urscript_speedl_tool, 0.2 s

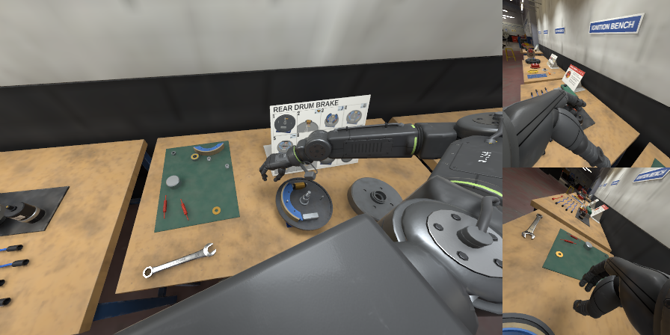R 68 504 314, -12 99 -7, -97 -10 21, 22, tips 13 21 105, 20 56 106, 5 56 106, -8 34 55, -18 33 50. L -500 173 58, 8 67 74, 99 3 -14, 81, tips 13 10 103, 18 -89 104, 3 -89 105, -11 -90 102, -24 -88 86. Base. Head -23 54. Camera 645, 0 81 58, 100 0 0

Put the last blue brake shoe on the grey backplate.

speedl(in_tool([-0.118, 0.223, -0.023, 0.03, -0.10, 0.64]), a=5) # right
rq_move(187) # right
set_thumb([0.000, 0.000, 0.000]) # right
set_index([0.000, 0.000, 0.000]) # right
set_middle([0.000, 0.000, 0.000]) # right
set_ring([0.000, 0.000, 0.000]) # right
set_little([0.000, 0.000, 0.000]) # right
speedl(in_tool([0.001, -0.004, 0.004, 0.00, 0.00, 0.00]), a=5) # left
rq_move(0) # left
set_thumb([0.000, 0.000, 0.000]) # left
set_index([0.000, 0.000, 0.000]) # left
set_middle([0.000, 0.000, 0.000]) # left
set_ring([0.000, 0.000, 0.000]) # left
set_little([0.000, 0.000, 0.000]) # left
set_base([0.000, 0.000, 0.00])
set_head([0.00, 0.00])
